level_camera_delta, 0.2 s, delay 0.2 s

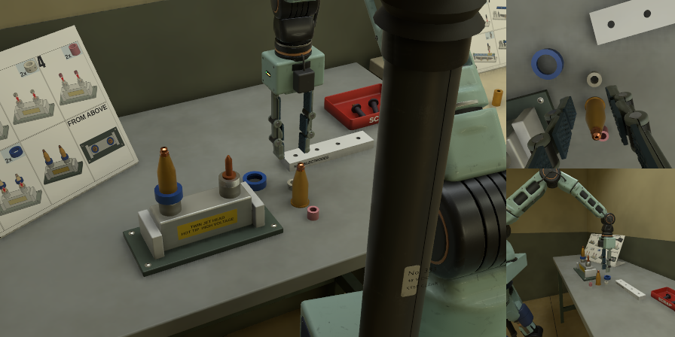R 58 671 1089, 0 100 -2, 91 1 42, 40. Base. Camera 775, -1 55 83, 100 2 0

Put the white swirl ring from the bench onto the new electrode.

R506557506501500500500 B500500500
